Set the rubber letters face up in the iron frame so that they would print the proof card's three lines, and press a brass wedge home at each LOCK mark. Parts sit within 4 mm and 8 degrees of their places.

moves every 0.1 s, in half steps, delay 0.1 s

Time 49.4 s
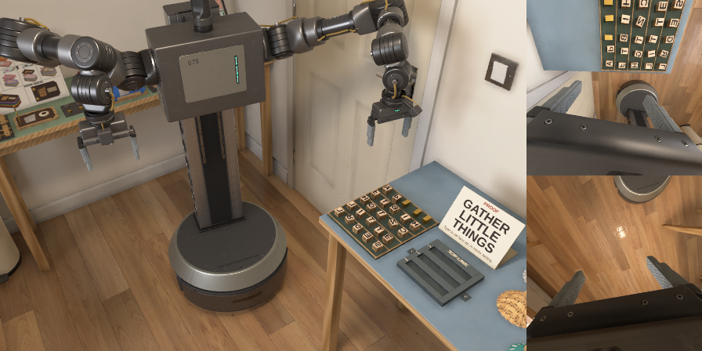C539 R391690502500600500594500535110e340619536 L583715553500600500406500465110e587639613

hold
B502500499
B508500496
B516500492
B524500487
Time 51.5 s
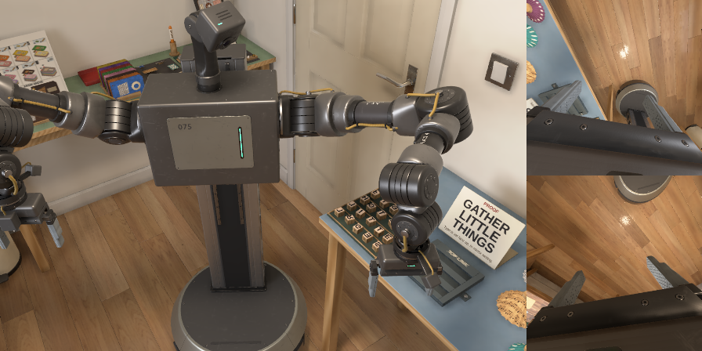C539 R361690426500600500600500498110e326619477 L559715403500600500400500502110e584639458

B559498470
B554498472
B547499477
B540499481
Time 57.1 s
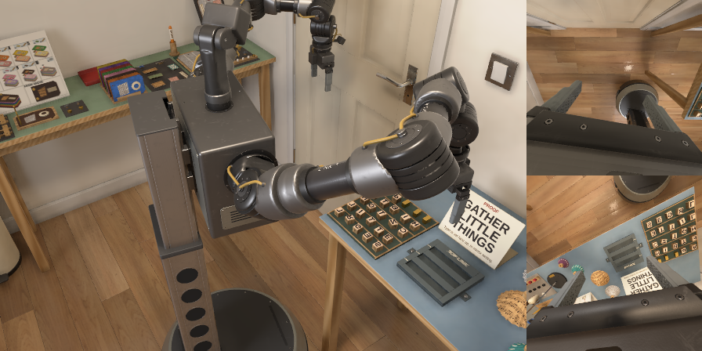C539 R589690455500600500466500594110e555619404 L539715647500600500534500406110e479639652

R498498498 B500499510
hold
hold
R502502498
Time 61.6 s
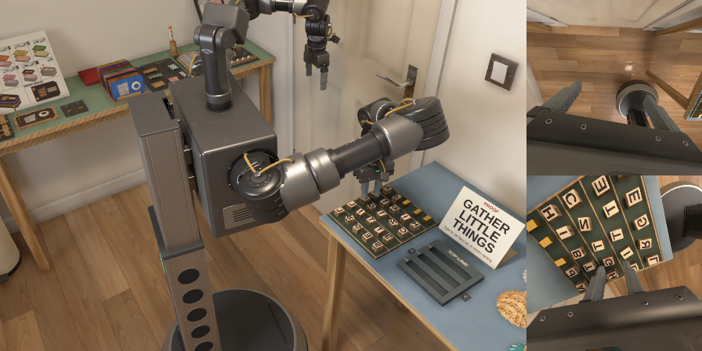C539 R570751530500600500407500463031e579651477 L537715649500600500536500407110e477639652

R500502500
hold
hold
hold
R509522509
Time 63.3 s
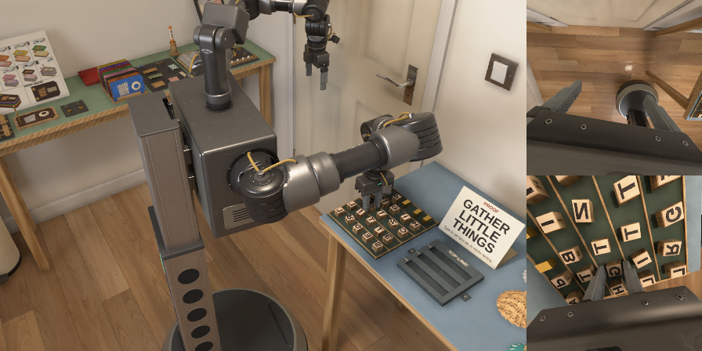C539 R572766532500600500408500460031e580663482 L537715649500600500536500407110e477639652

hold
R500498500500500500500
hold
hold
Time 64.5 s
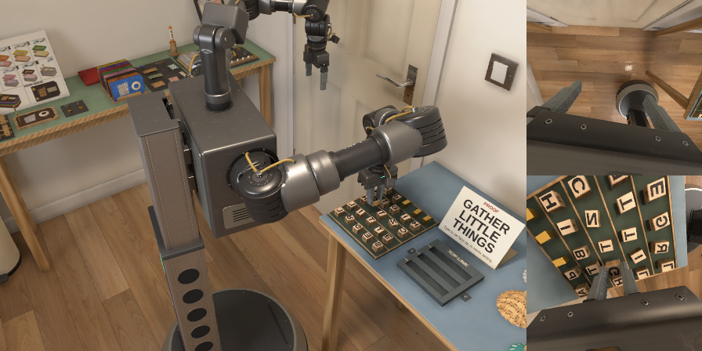C539 R575756529500600500409500459023e581655474 L537715649500600500536500407110e477639652

R574500400500496500500
R578500396500494500500
R578500394500494500500
R578500394498494500500
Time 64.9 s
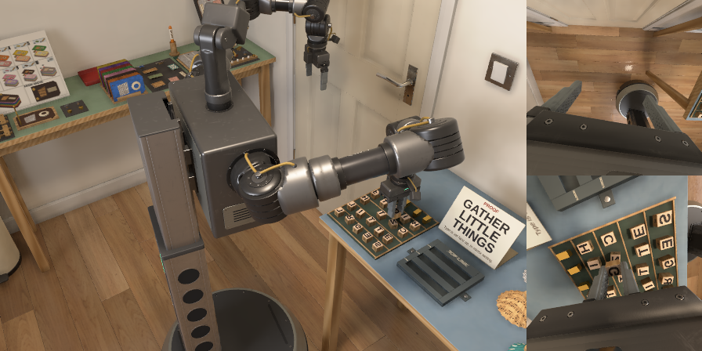C539 R590756509500600501410500456023e584654454 L537715649500600500536500407110e477639652

R578498396498494500500e501506411
R580498395500494500500e498508416
R580500393500494500500e496518416
R580500393500494498500e495522426
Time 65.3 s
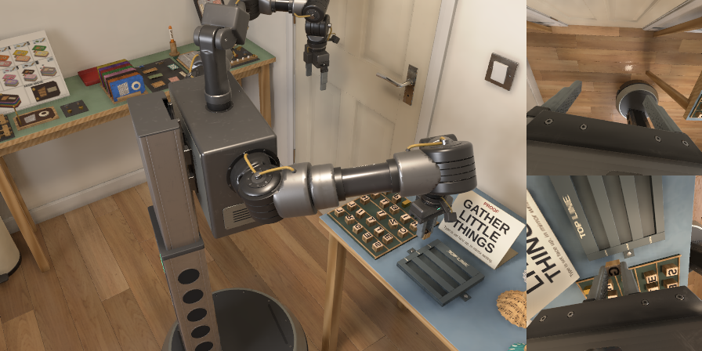C539 R606755487499600501412500452023e584656436 L537715649500600500536500407110e477639652

R574502398498494498500e494524436
R569500405e495524454
R553500428500496500500e495512468
R536500454e496502484
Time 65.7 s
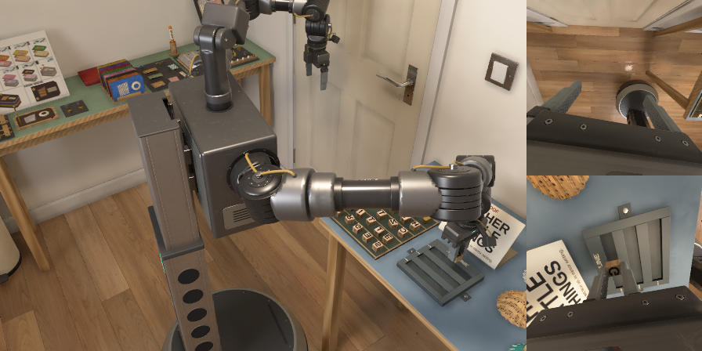C539 R621756466500600500414500449023e583660425 L537715649500600500536500407110e477639652

R516500478e500504496
R505502493498500498500
hold
R500504502
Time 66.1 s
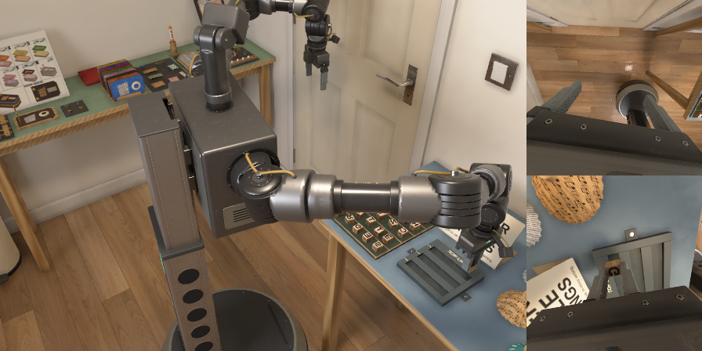C539 R624756462500600500415500448023e583661425 L537715649500600500536500407110e477639652

hold
hold
hold
R498514500
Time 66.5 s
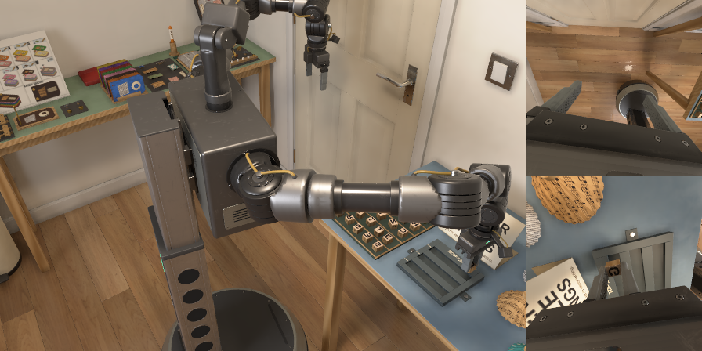C539 R624756462500600500415500448023e583661425 L537715649500600500536500407110e477639652

R498530502500498500500
R500534502
R502528500
R500522498
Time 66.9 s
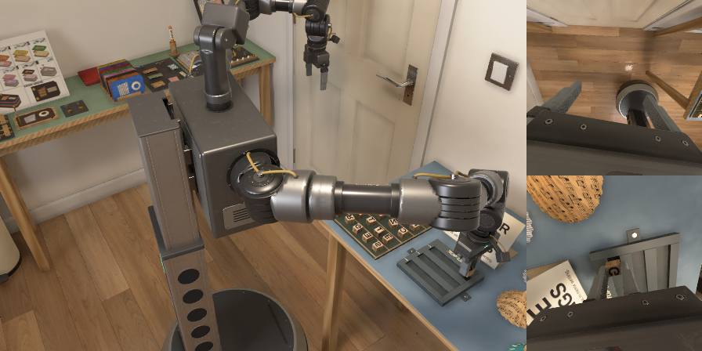C539 R624763462500600500415500447023e583665426 L537715649500600500536500407110e477639652

R500516500
R502512498
R502508496
R502504498
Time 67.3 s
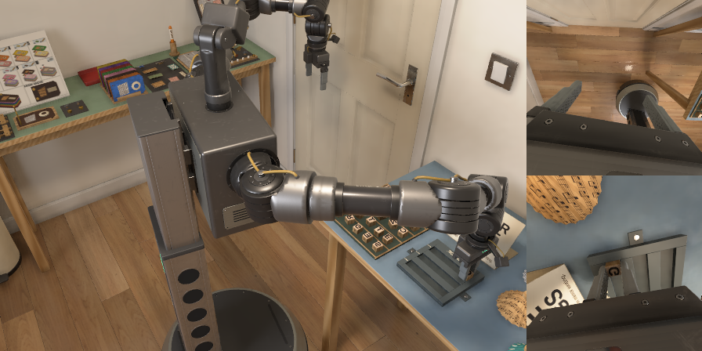C539 R624765462500600500415500447023e584667426 L537715649500600500536500407110e477639652

hold
hold
R502500498500500500515
R502500498500500500508
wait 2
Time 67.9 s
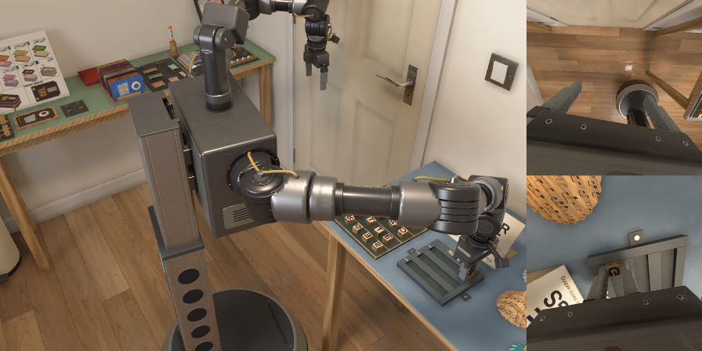C539 R625765462500600500415500447032e584667426 L537715649500600500536500407110e477639652

hold
R498496500
R498490500
R500472500
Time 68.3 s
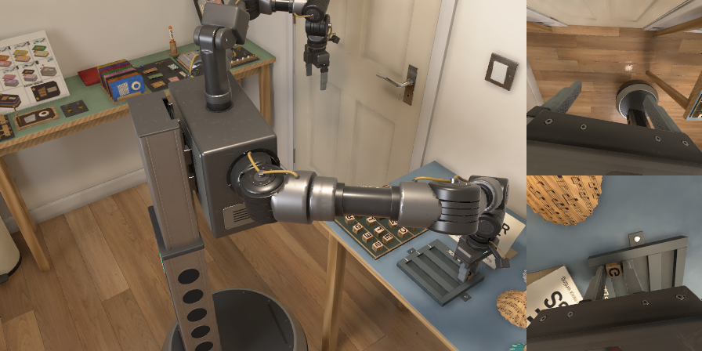C539 R625765462500600500415500447031e584666426 L537715649500600500536500407110e477639652

R498458504
R490456523
R481464546
R472478577e506482540
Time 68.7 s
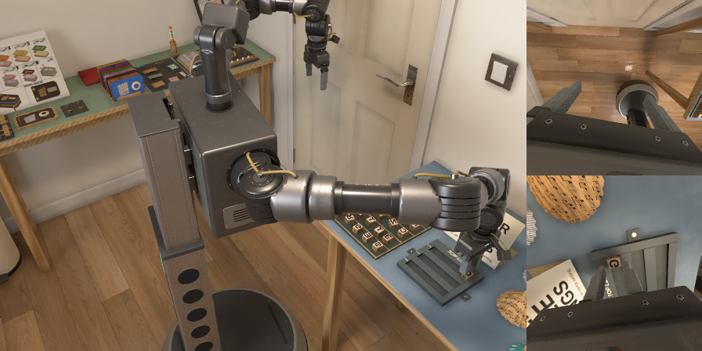C539 R623757465500600500415500447031e583662427 L537715649500600500536500407110e477639652

R462492600500502500500e510490559
R457500611e511500569
R453500613e508502578
R455500613500502500500
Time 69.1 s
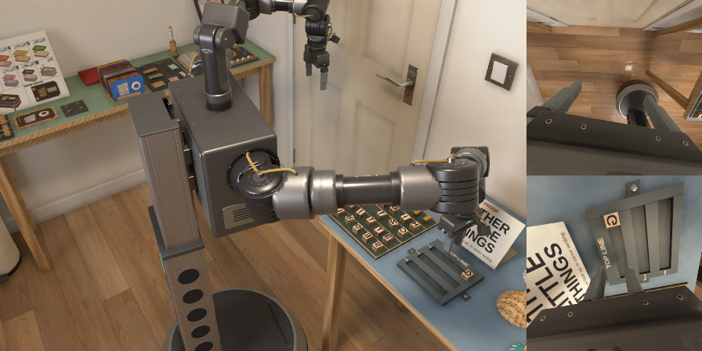C539 R616755485500600500415500448031e585660441 L537715649500600500536500407110e477639652

R455500615
R456498617502502500500
R453500615
R455500613500502500500
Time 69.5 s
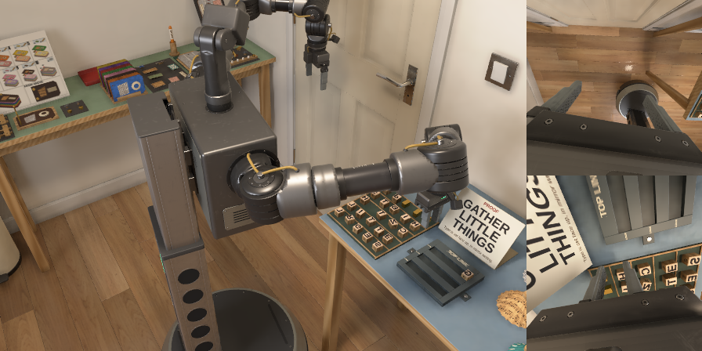C539 R606756509500600500414500449031e585662459 L537715649500600500536500407110e477639652

R453500615e480502605
R453500615500502500500
R455500615
R457500609502502500500
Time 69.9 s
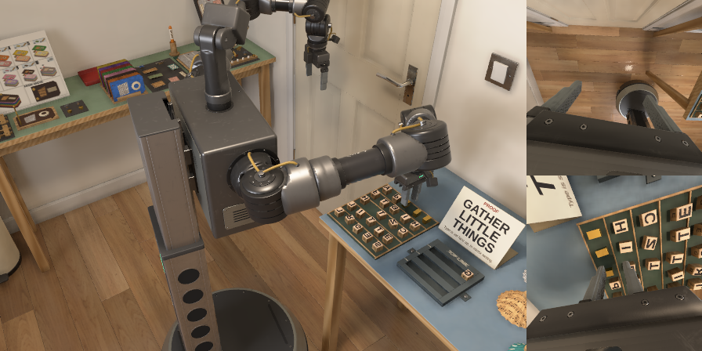C539 R597756533500600500413500450031e580664481 L537715649500600500536500407110e477639652

R460500603502502500500
R468500578
R479500550
R492502523
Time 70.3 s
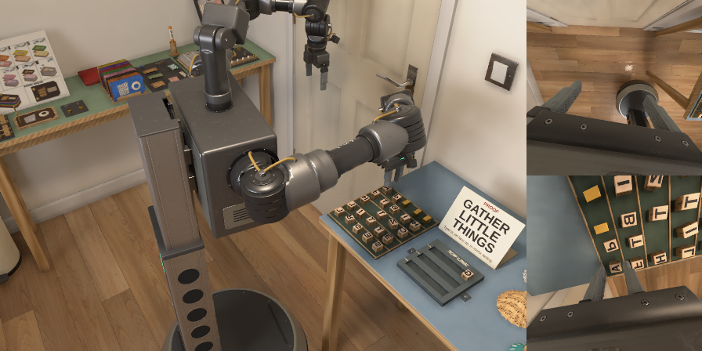C539 R590756552500600500413500451031e573666497 L537715649500600500536500407110e477639652

R499508506
R502508498
R500506498
R500504500
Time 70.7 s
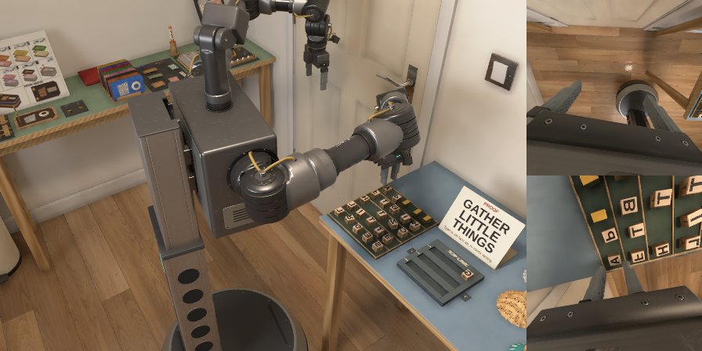C539 R589757554500600500413500451031e572667498 L537715649500600500536500407110e477639652

hold
hold
hold
R500512498
R498526500
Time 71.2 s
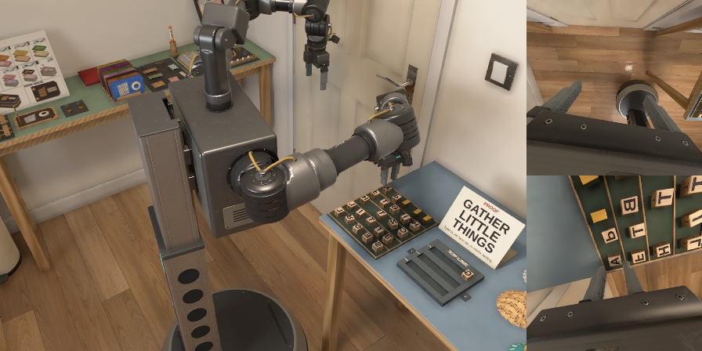C539 R589757554500600501413501451031e572668498 L537715649500600500536500407110e477639652

R498536500
R500534500
R500528500
R500518500
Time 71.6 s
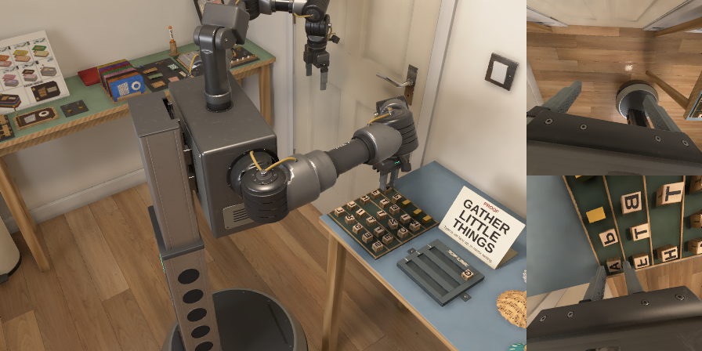C539 R589764554500600500413500451031e572673499 L537715649500600500536500407110e477639652

R500508500
hold
hold
R500500500500500500469
hold
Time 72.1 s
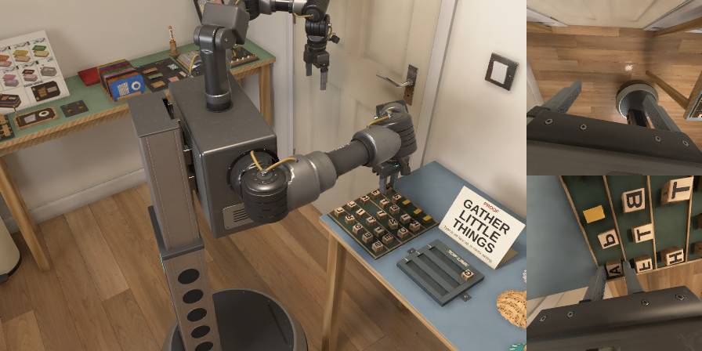C539 R589766554500600500413501451031e572674499 L537715649500600500536500407110e477639652

hold
hold
hold
R500496498
R500490498
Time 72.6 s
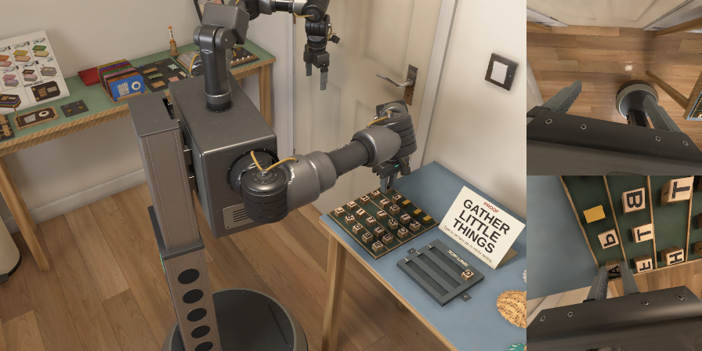C539 R589766554500600500413500451023e572673499 L537715649500600500536500407110e477639652

R500472500
R500456498e500462496
R505452485
R512460465
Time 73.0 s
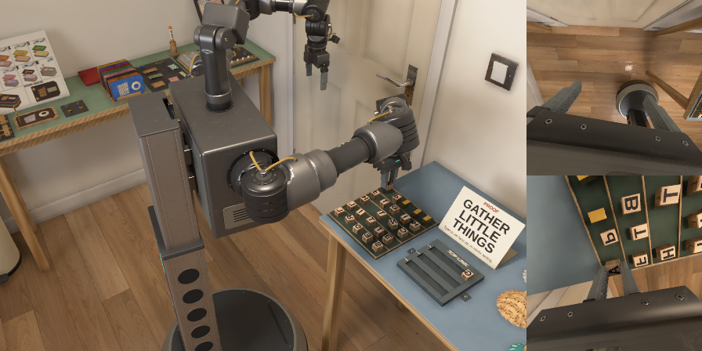C539 R589759553501600500413501451023e572667497 L537715649500600500536500407110e477639652

R525476431500498502500
R538490402
R546500381
R546502377498498500500
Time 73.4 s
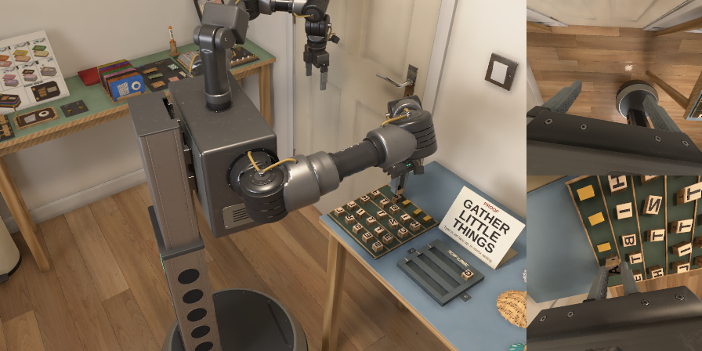C539 R596756535500600501413500451023e581664479 L537715649500600500536500407110e477639652

R546500375
R546498375498498500500e521486389
R548498375500498500500e513484394
R548500377
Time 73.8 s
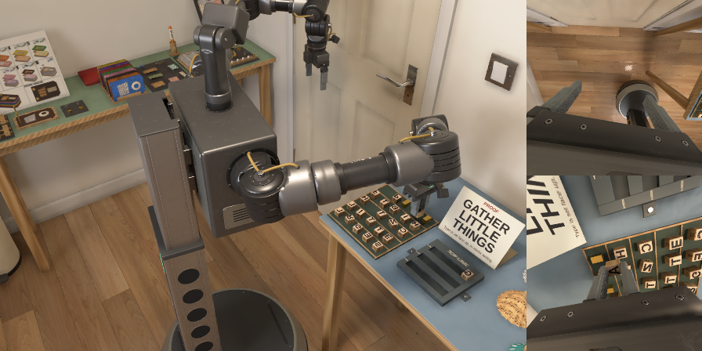C539 R606756509500600500414500449023e585661456 L537715649500600500536500407110e477639652

R548500375500498500500
R548500375
R546500377
R544502381498498500500e490496425
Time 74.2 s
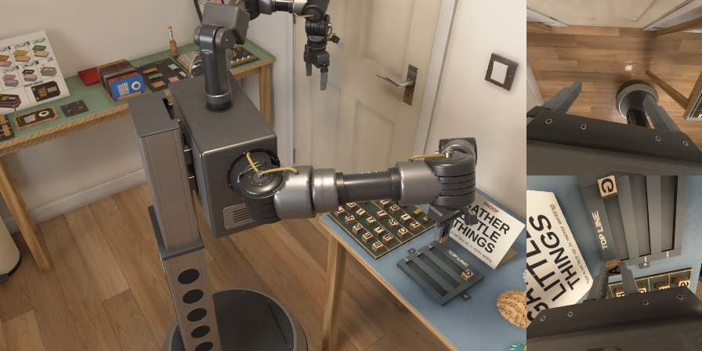C539 R615756483500600500415500448023e585661436 L537715649500600500536500407110e477639652

R536504402e490498443
R527508429e492500461
R514510460500500500500
R507508485
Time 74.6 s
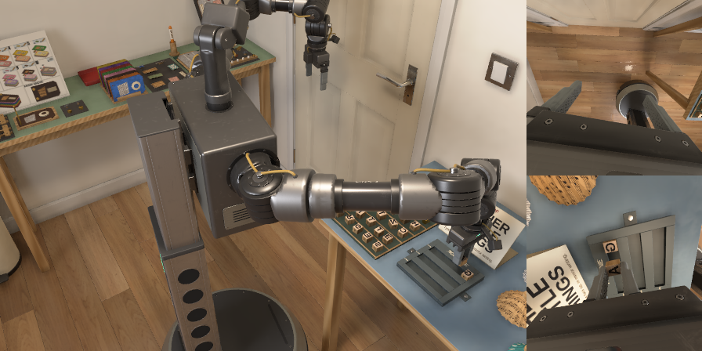C539 R621757467500600500415500447023e583661427 L537715649500600500536500407110e477639652

hold
hold
hold
hold
R500510500
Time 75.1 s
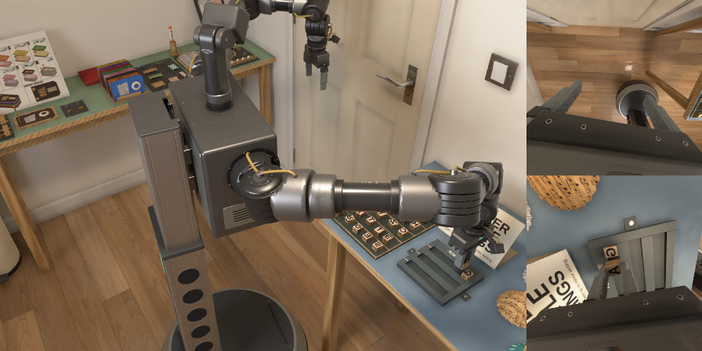C539 R621758467500600500415500447023e583662427 L537715649500600500536500407110e477639652

R500520500
R500526500
R500524500
R500520498
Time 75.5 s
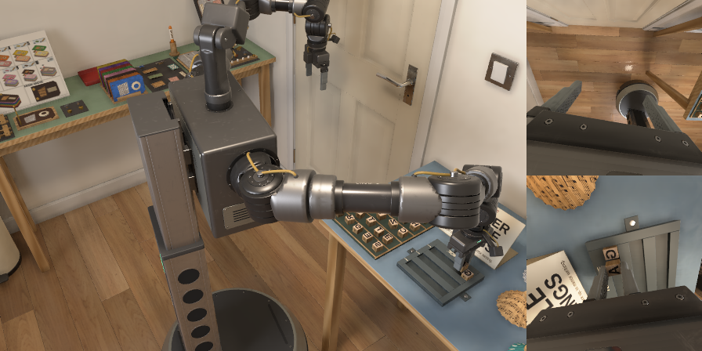C539 R621762467500600500415500447023e584665427 L537715649500600500536500407110e477639652

R500516498
R502512498
R502508498
R502504498
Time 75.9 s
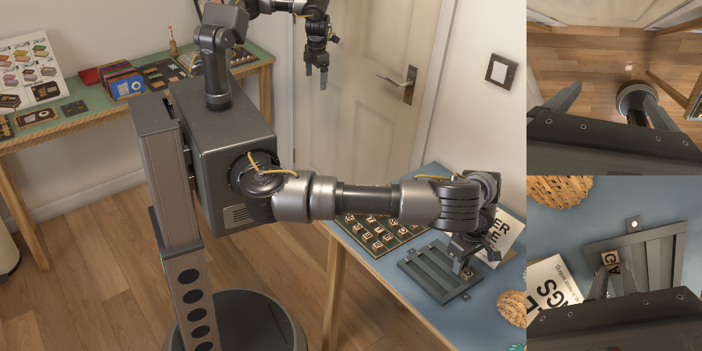C539 R622765467500600500415500447023e584666428 L537715649500600500536500407110e477639652

hold
hold
R500500498500500500515
R500500498500500500508
hold
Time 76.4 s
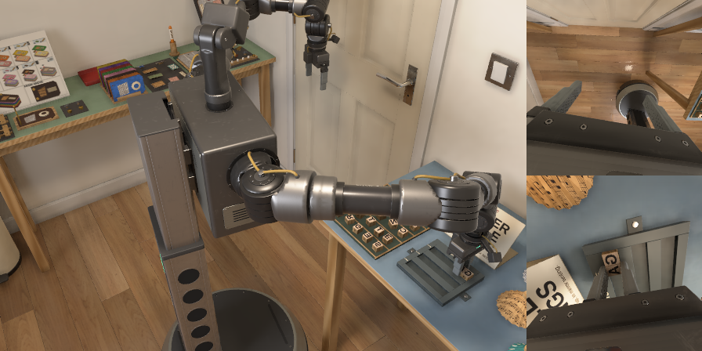C539 R622765466500600500415500447024e584667428 L537715649500600500536500407110e477639652

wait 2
R500500500
R500498500
R500494500
R500482500
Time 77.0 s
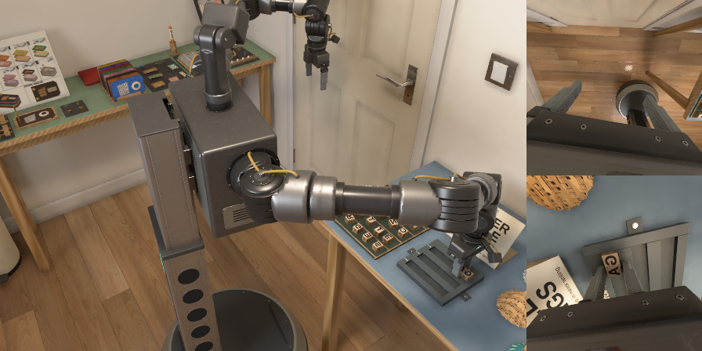C539 R622765466500600500415500447031e584666427 L537715649500600500536500407110e477639652

R498464502
R489456509
R472458523
R450472541
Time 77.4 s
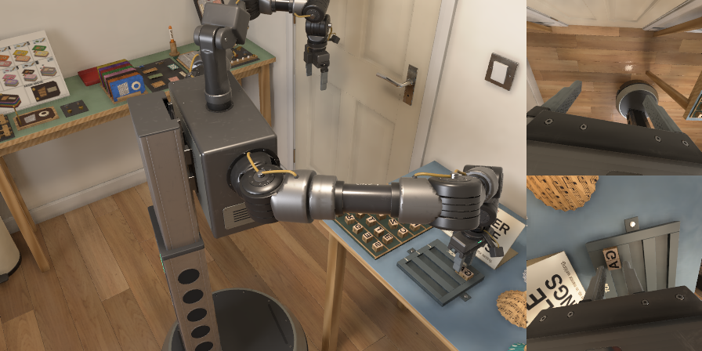C539 R620758467500600500415500447031e583662426 L537715649500600500536500407110e477639652

R428488560500498500500e502486516
R413498571e505492526
R405500576e506492538
R405500576e507500548
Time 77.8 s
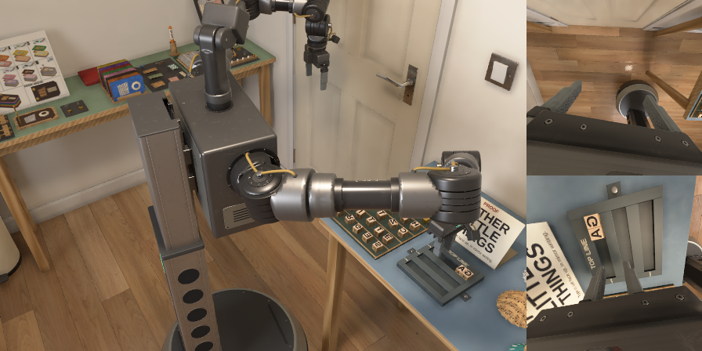C539 R605756480501600500415501447031e584659430 L537715649500600500536500407110e477639652

R405500578500498502500e508500558
R405500576
R405500578500498500500
R416502567500498500500
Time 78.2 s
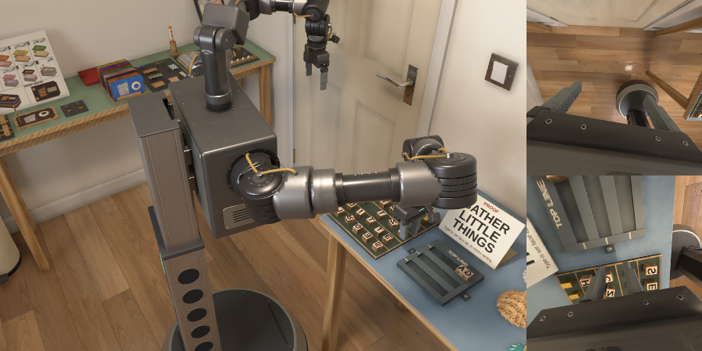C539 R585756496500600500416500446031e585660444 L537715649500600500536500407110e477639652

R435506553
R459508534
R480508516
R494506503
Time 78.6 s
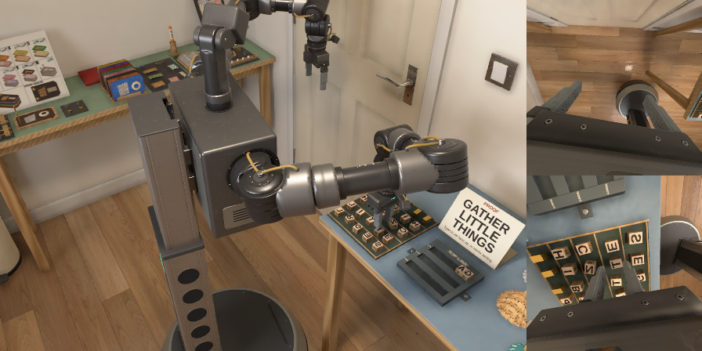C539 R574757506501600500416500445031e586661453 L537715649500600500536500407110e477639652

hold
hold
hold
R500512500500498500500
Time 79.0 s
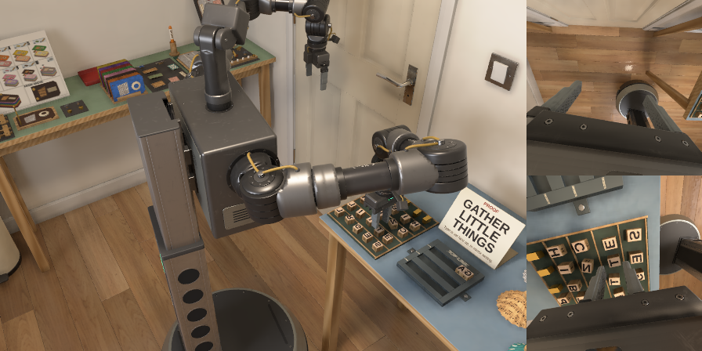C539 R573757506500600500416500445031e586662453 L537715649500600500536500407110e477639652

R500526500
R500534500
R500534500
R498528500
